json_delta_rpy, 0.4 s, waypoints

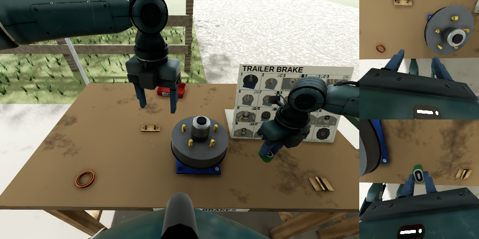R 393 -270 930, -1 0 -100, 26 -97 0, 26. L 441 58 1071, 0 1 -100, -25 -97 0, 74. Base. Head 0 44. Camera 111 0 1337, 72 0 -70, 0 -100 0

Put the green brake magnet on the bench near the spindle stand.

{"right": {"position": {"x": -2.6, "y": -9.5, "z": -76.5}, "rotation": {"roll": -0.5, "pitch": -0.5, "yaw": -0.1}, "grip": 0.13}, "left": {"position": {"x": 18.7, "y": -90.6, "z": -25.9}, "rotation": {"roll": -0.3, "pitch": -0.3, "yaw": 0.0}}, "base": {"forward": 0.1, "left": 0.1, "turn_left": 0.0}}
